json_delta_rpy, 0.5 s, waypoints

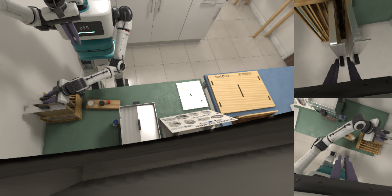R 302 -20 501, 8 4 -100, 15 -99 -3, 12. L 478 -270 269, -2 -87 -50, 100 -2 0, 28. Base. Camera 868 191 1056, -37 14 -92, 17 98 8

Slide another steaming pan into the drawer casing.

{"left": {"position": {"x": -1.0, "y": 0.0, "z": -1.0}, "grip": 0.00}}
